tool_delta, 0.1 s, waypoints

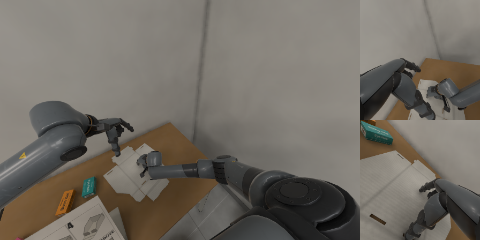R -227 742 405, -2 100 2, -79 -3 62, 71, tips 17 -13 122, 29 105 124, 6 44 75, -13 40 67. L -220 360 311, 20 98 -1, -2 0 -100, 71, tips 17 13 122, 29 -105 124, 6 -44 75, -13 -40 67. Base. Camera 759, 0 64 77, 100 0 0

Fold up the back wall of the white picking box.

R472454503500500500501t500500500i500501500m500500499r500500500 L500500500500500501501t500500500i500499500m500500500r500500500 B500500500
